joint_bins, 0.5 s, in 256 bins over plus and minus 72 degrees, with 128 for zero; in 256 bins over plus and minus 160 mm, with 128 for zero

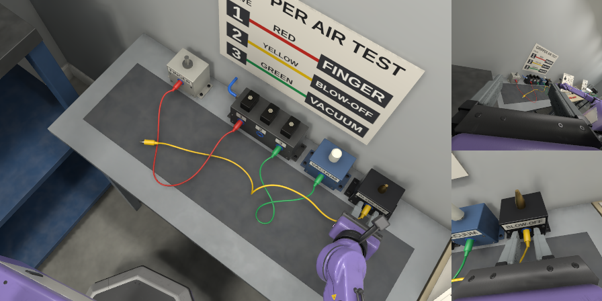R joints 109 96 59 115 27 45 45, 553 -487 55, 80 -17 -58, -21 -98 0, 30. L joints 170 6 -77 114 146 -160 138, 323 458 366, 72 -69 -7, -64 -71 30, 94. Torso joints 723. Camera 206 -293 1010, 34 16 -93, 42 -91 0

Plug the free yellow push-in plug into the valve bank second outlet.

129 134 132 135 132 133 119 80 128 128 128 128 128 128 128 255 128
